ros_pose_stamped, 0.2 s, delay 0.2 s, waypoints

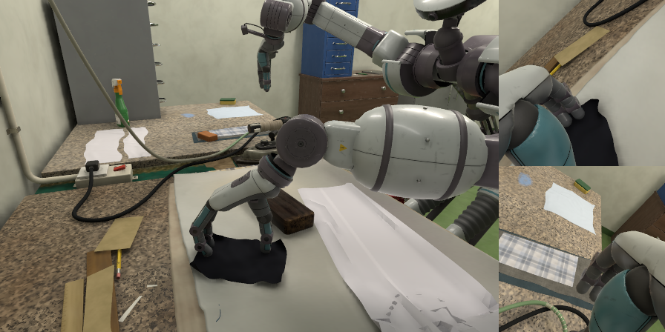R 646 -307 233, -1 1 -100, -23 -97 -1, 52, tips 22 21 153, 30 94 154, 6 94 154. L 927 308 19, 2 1 -100, -94 33 -2, 91, tips 21 1 153, 30 -111 155, 6 -111 155. Camera 1053 833 402, -27 -89 -37, -96 29 -2
right_pose: {position: {x: 0.6460, y: -0.3066, z: 0.2326}, orientation: {x: -0.993, y: 0.115, z: 0.004, w: 0.004}}
right_gripper: {position: 0.0524}
right_thumb: {thumb_x: 0.0216, thumb_y: 0.0214, thumb_z: 0.1534}
right_index: {index_x: 0.0298, index_y: 0.0941, index_z: 0.1545}
right_middle: {middle_x: 0.0057, middle_y: 0.0944, middle_z: 0.1543}
left_pose: {position: {x: 0.9272, y: 0.3081, z: 0.0195}, orientation: {x: -0.577, y: 0.816, z: -0.003, w: 0.012}}
left_gripper: {position: 0.0914}
left_thumb: {thumb_x: 0.0208, thumb_y: 0.0006, thumb_z: 0.1527}
left_index: {index_x: 0.0296, index_y: -0.1109, index_z: 0.1548}
left_middle: {middle_x: 0.0058, middle_y: -0.1114, middle_z: 0.1545}

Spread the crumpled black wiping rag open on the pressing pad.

right_pose: {position: {x: 0.6467, y: -0.3064, z: 0.2325}, orientation: {x: -0.993, y: 0.116, z: 0.004, w: 0.001}}
right_gripper: {position: 0.0528}
right_thumb: {thumb_x: 0.0217, thumb_y: 0.0211, thumb_z: 0.1534}
right_index: {index_x: 0.0294, index_y: 0.0947, index_z: 0.1551}
right_middle: {middle_x: 0.0057, middle_y: 0.0951, middle_z: 0.1543}
left_pose: {position: {x: 0.9268, y: 0.3085, z: 0.0186}, orientation: {x: -0.577, y: 0.816, z: -0.004, w: 0.012}}
left_gripper: {position: 0.0744}
left_thumb: {thumb_x: 0.0212, thumb_y: -0.0133, thumb_z: 0.1538}
left_index: {index_x: 0.0296, index_y: -0.1038, index_z: 0.1548}
left_middle: {middle_x: 0.0058, middle_y: -0.1073, middle_z: 0.1545}
